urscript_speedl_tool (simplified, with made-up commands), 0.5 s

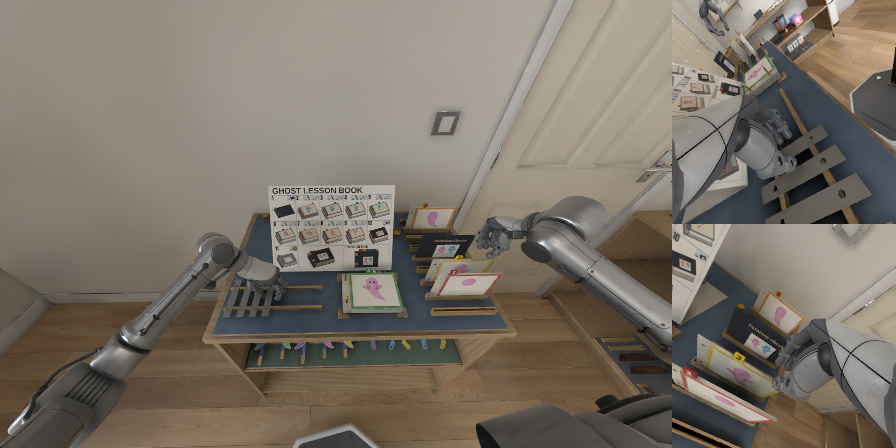R 439 488 438, 0 100 0, -2 0 100, 18, tips 16 34 134, 25 67 135, 6 68 135, -11 68 132. L -210 639 382, 0 100 0, -100 0 -1, 29, tips 15 -28 134, 26 -73 135, 7 -73 135, -11 -44 71. Base. Head -12 41. Camera 1465, 0 66 75, 100 0 0

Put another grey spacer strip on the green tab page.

right: speedl(in_tool([0.000, 0.000, 0.000, 0.00, 0.00, 0.00]), a=5)
right: rq_move(211)
right: set_thumb([0.000, 0.000, 0.000])
right: set_index([0.000, 0.000, 0.000])
right: set_middle([0.000, 0.000, 0.000])
right: set_ring([0.000, 0.000, 0.000])
left: speedl(in_tool([0.000, -0.005, 0.006, 0.00, 0.00, 0.00]), a=5)
left: rq_move(189)
left: set_thumb([0.000, -0.005, 0.000])
left: set_index([0.000, 0.003, 0.000])
left: set_middle([0.000, 0.004, 0.000])
left: set_ring([0.000, 0.000, 0.000])
set_base([0.000, 0.000, 0.000])
set_head([0.00, 0.00])
